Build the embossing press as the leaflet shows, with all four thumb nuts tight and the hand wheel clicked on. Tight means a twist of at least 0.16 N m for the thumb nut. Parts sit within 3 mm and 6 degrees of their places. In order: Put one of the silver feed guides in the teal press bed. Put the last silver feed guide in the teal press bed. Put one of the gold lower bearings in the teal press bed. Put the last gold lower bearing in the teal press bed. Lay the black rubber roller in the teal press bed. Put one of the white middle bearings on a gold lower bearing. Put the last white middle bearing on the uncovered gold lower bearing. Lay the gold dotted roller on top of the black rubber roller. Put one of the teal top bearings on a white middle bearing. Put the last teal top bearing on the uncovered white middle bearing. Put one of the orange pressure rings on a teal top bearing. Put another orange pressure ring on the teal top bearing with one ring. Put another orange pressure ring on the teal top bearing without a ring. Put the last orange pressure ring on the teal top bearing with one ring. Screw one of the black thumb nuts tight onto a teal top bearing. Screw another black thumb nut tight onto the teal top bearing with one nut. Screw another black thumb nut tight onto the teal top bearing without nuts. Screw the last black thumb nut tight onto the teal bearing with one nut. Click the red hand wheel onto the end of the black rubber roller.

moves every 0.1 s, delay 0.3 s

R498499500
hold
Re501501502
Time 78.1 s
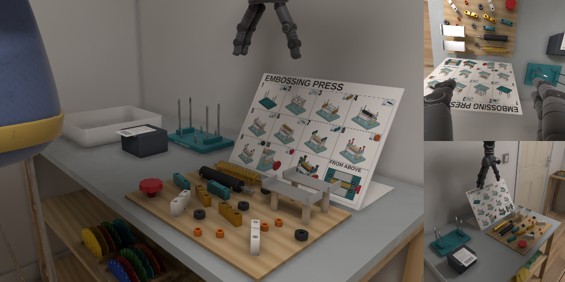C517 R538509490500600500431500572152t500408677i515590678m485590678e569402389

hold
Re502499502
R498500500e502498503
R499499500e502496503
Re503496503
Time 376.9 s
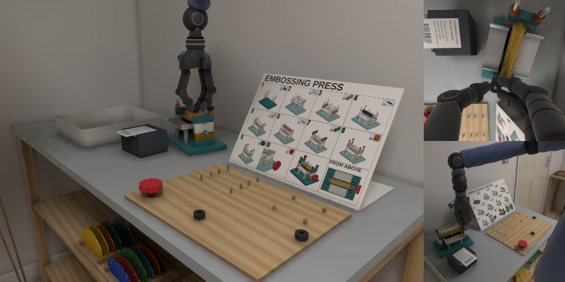C517 R489555534500600500581500558013t500481676i515515678m485516677e513447431

hold
Rt500506498i500496499m500497499e501495502
R499498500t500501500i500499500m500499500
R499496500500494500500t500499500i500501500m500501500e502484505
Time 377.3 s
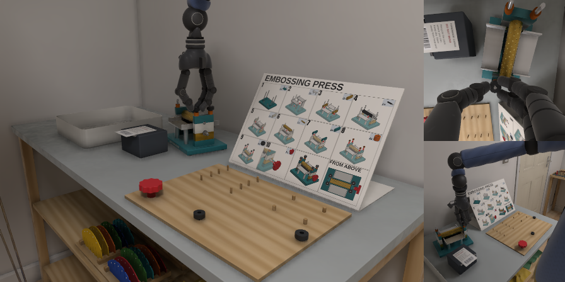C517 R489555534500600500582500557013t500481676i515515678m485516677e513447431

R499495500500478500500t500498500i500502500m500503500e503476506
R499494500500463500500t500497500i500503500m500504500e502481506
R499495500500456500500e502486502
R499497499500453500500e501487504
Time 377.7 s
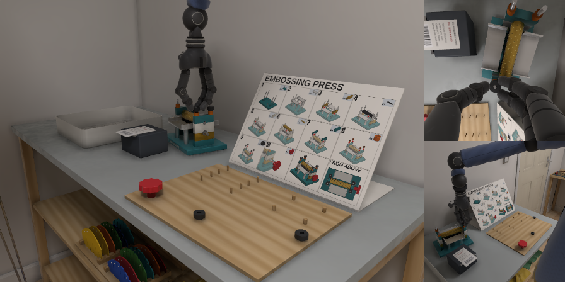C517 R490554534500600500567500574017t500478677i515518678m485518677e514440433

R499498500500452500500i500503500m500501500
R499499500500453500500i500503500m500501500e501486503
R500499500500453500500m500501500
R500498500500452500500
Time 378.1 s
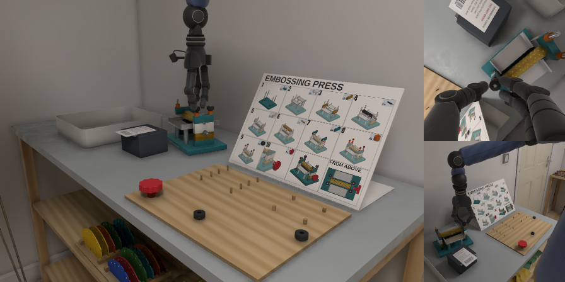C517 R490553534500600500510500599021t500476677i515520678m485521678e514434435

R499498501500452500500i500501500e500484504
R499499500500452500500m500501501
R499498501500452500500
R499498501500455500500m500501500
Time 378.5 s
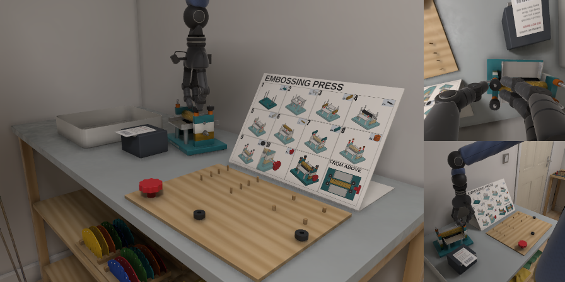C517 R490554534500600500441500580023t500476677i515522678m485522678e514427437

R499498501501457500500
R499499500500457500500
R499499501500455500500
R499498501500453500500
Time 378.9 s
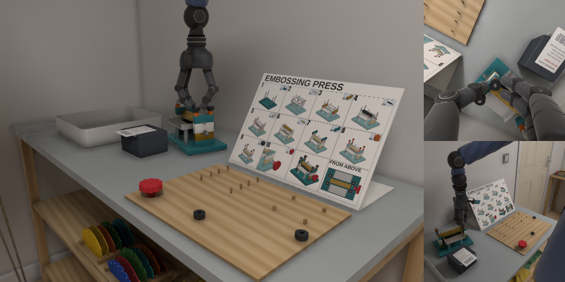C517 R490553534500600501402500522024t500476677i515522678m485523678e514421439

R498498501500452500500
R498498501500452500500
R498498501501451500500e496483509
R498499500500450500500
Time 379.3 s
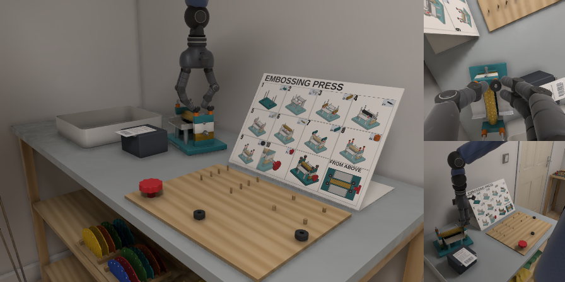C517 R490553534500600500417500444024t500476677i515522678m485523678e513415442

R498498500500450500500
R498498501500450500500e494482512
R498498500500450500500
R498498500501450500500e492480513
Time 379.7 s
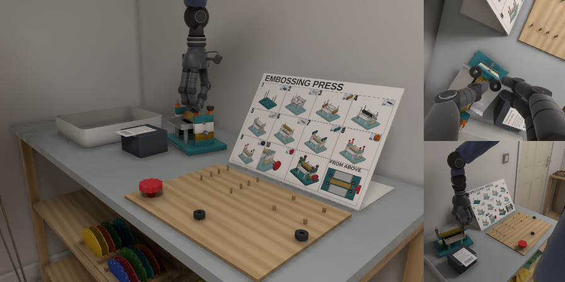C517 R490553534500600500479500402024t500476677i515522678m485523678e511407447

R497499500501450500500
R498498500500450500500
R498498499500450500500
R499498500500450500500e489480514
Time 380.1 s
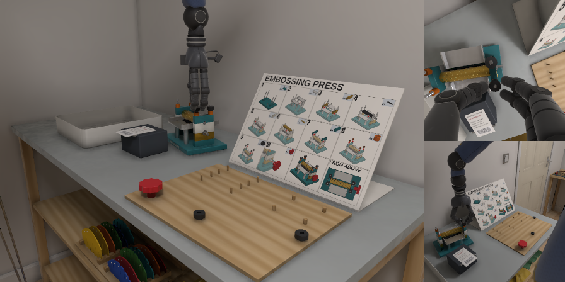C517 R490553534500600500545500411024t500476677i515522678m485523678e507397453

R498498500500450500500
R498498499500450500500
R499498499500460500500
R499499499500480500500
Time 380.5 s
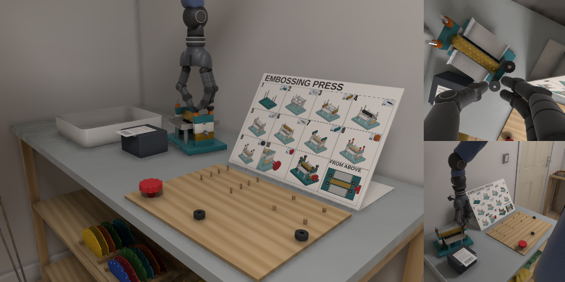C517 R489553534500600500595500469024t500476677i515522678m485523678e502388460

hold
R499498500500500500500
hold
R498500501t500506500i500495500m500495500
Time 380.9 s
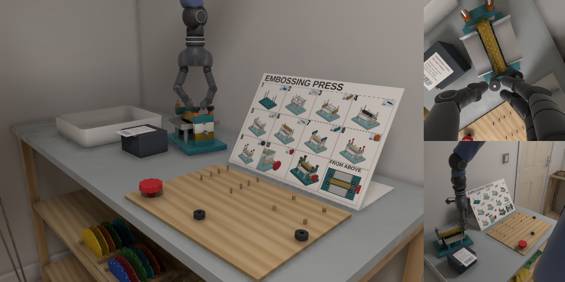C517 R489554534500600500600500505024t500476677i515522678m485523678e499384463

R498503500
R498504500500503500500t500506500i500495500e508516493
R499503500500508500500t500499500i500495500m500495500e514525486
R500503500500518500500i500495500m500499500e518531479
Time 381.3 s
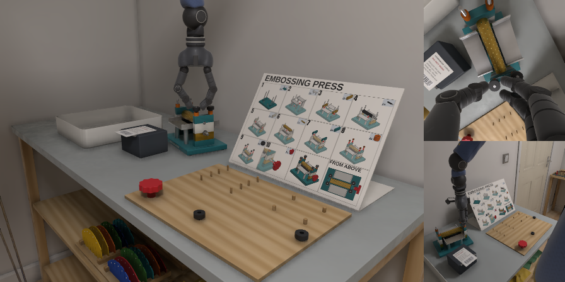C517 R489554534500600500600500505017t500480677i515519678m485520678e499384463

R500501500500534500500t500504498i500499499
R499501500500546500500t500510497i500499499m500497499
R499500501500550499500t500514496i500496498m500494498
R499499501499551499500t500513496i500495498m500493497
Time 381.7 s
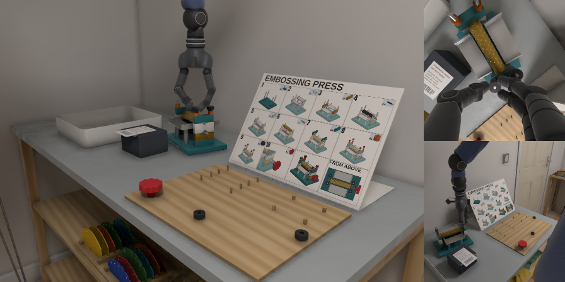C517 R489555534500600500597501475015t500479677i515515678m485518678e506395455

R500499500499551500500i500494498
R500499500500551500500
R500499499500550499500t500510496
R500499499500549500500
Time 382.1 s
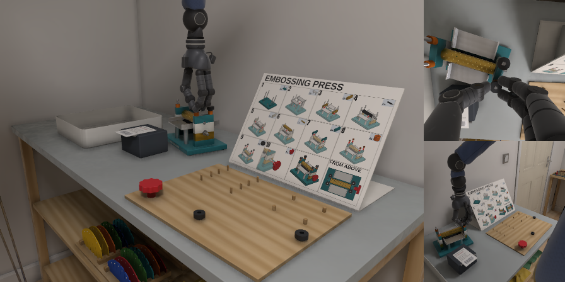C517 R489555535499600500543500410013t500482677i515516678m485517678e510405449

R499499499499548500500e503519493
R499499499499548500500
R499499500500548499500
R499499499500548499500
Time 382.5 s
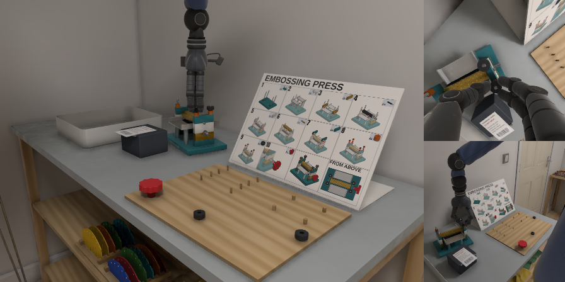C517 R490555535499600500478500403013t500481677i515516678m485517678e512414443

R498499499499549500500e501519495
R498499500499546500500e500512497
R498499500500542500500e500508499
R498499500500542500500
